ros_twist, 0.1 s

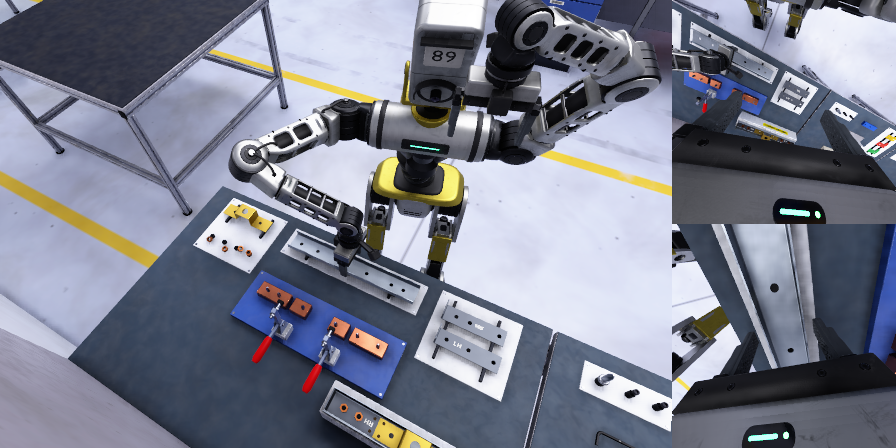R 308 -152 48, 0 -1 -100, 97 -25 0, 77. L 260 103 553, 0 0 -100, 0 100 0, 110. Base. Camera 855 -2 1067, -54 -18 -82, -25 97 -5

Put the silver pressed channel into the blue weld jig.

right_twist: {linear: {x: 0.005, y: -0.004, z: -0.061}, angular: {x: 0.00, y: 0.00, z: 0.00}}
right_gripper: {position: 0.077}
left_twist: {linear: {x: 0.000, y: 0.000, z: 0.000}, angular: {x: 0.00, y: 0.00, z: 0.00}}
left_gripper: {position: 0.110}
cmd_vel: {linear: {x: 0.000, y: 0.000}, angular: {z: 0.00}}
